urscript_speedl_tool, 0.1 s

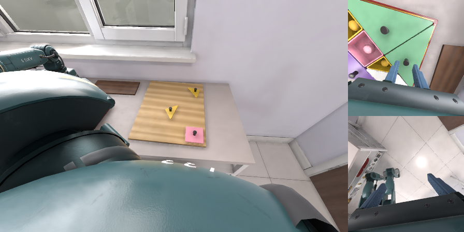R 461 214 -127, 0 100 0, 77 0 -64, 110. L -497 427 495, -1 100 0, 21 0 98, 36. Base. Head 40 50. Camera 524, 0 77 64, 100 0 0

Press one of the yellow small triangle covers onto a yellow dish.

speedl(in_tool([0.000, 0.000, 0.000, 0.00, 0.00, 0.00]), a=5) # right
rq_move(0) # right
speedl(in_tool([-0.092, 0.019, -0.036, 0.00, 0.00, 0.00]), a=5) # left
rq_move(172) # left
set_base([0.000, 0.000, 0.00])
set_head([0.00, 0.00])
